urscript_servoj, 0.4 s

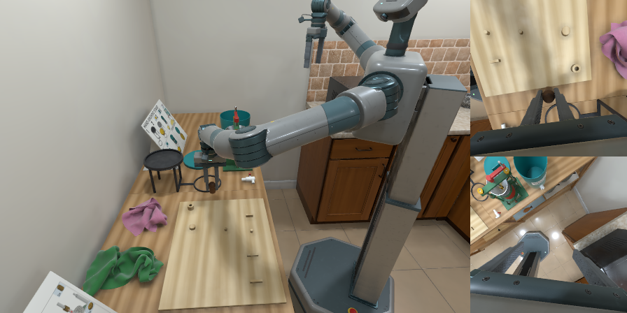R joints 120 56 -79 127 -54 107 -91, 395 -272 515, 0 0 -100, -19 -98 0, 128. L joints 75 53 -94 92 -100 74 -19, 613 376 89, 1 0 -100, 86 50 0, 29. Torso joints 854. Base. Camera 93 1114 771, 41 -76 -51, -88 -47 -1
servoj([2.1012, 0.9756, -1.3865, 2.2090, -0.9420, 1.8665, -1.5950]) # right
rq_move(0) # right
servoj([1.3165, 0.9271, -1.6474, 1.6132, -1.7468, 1.2937, -0.3259]) # left
rq_move(197) # left
set_torso([0.854])
set_base([0.000, 0.000, 0.0000])

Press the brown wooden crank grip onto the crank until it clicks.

servoj([2.1069, 0.9731, -1.3843, 2.2023, -0.9360, 1.8716, -1.5957]) # right
servoj([1.4575, 0.8053, -1.6290, 1.6624, -1.6675, 1.4372, -0.1777]) # left
rq_move(253) # left
set_torso([0.850])
set_base([0.000, 0.000, -0.0002])
